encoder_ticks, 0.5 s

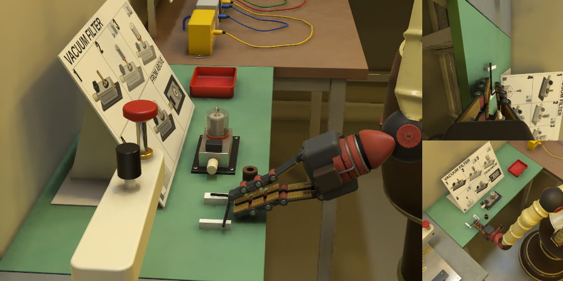R joints -79 11 76 69 -101 56 64, 360 527 32, 87 21 -45, 44 10 89, 11. Torso joints 252. Camera 76 1458 616, 31 -84 -44, -94 -33 -1
1144,2175,2918,2828,902,2690,2780,11,252

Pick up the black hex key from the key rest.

1144,2181,2922,2822,897,2695,2786,11,252
